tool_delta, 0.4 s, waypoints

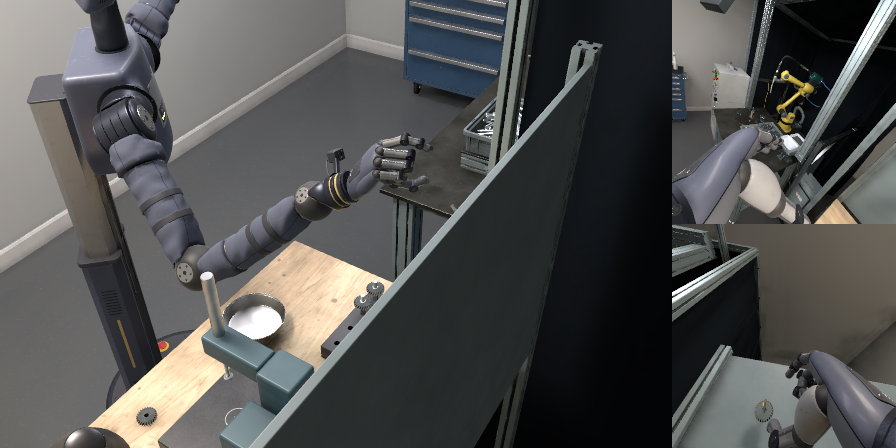R 129 631 941, 99 4 -14, 1 -97 -23, 41, tips 15 9 117, 15 86 118, 6 43 74, -10 40 66, -21 39 60. L -207 475 1569, 54 56 -63, -78 5 -63, 96, tips 15 12 123, 21 -106 124, 4 -106 125, -13 -107 122, -28 -104 102. Camera 1183, -2 62 78, 100 4 0

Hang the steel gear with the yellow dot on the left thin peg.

done
